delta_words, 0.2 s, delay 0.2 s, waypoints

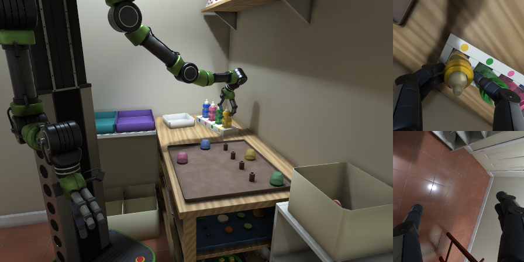R -267 442 553, 46 73 -50, 50 -68 -54, 126, tips 0 -75 146, 12 74 147, -12 74 147. L 187 420 1578, 0 100 -1, -78 0 63, 47, tips 0 32 146, 12 -32 147, -12 -32 147. Base. Camera 1350, 0 32 95, 100 0 0

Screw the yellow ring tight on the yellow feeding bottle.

R right 0i500500500m500500500 L right 0 cw 20 close 15t500490497i500508498m500509498 B500500499
